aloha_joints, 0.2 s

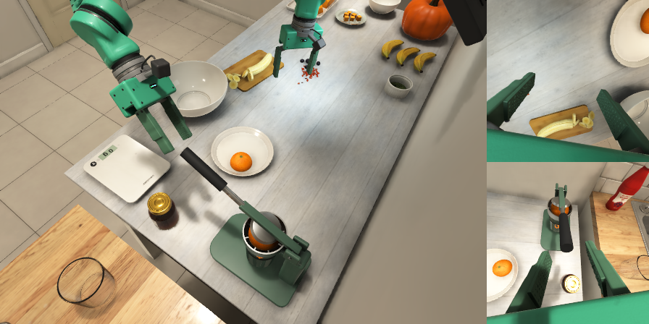R joints 39 -45 37 111 32 -68 150, 376 -480 1112, 67 -29 -69, -2 -93 37, 54. L joints -23 23 -6 79 147 115 -67, 478 9 973, -1 -10 -100, -79 -61 7, 104. Torso joints 530. Base. Camera 627 -767 1564, -21 54 -82, 92 39 2
[-0.401, 0.394, -0.113, 1.381, 2.572, 2.000, -1.163, 1.00, 0.682, -0.778, 0.642, 1.933, 0.561, -1.195, 2.617, 0.52, 0.530, 0.000, 0.000, 0.000]

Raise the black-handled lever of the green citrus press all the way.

[-0.401, 0.394, -0.113, 1.380, 2.572, 2.001, -1.163, 1.00, 0.645, -0.681, 0.632, 1.815, 0.518, -1.172, 2.646, 0.44, 0.530, 0.000, 0.000, 0.000]
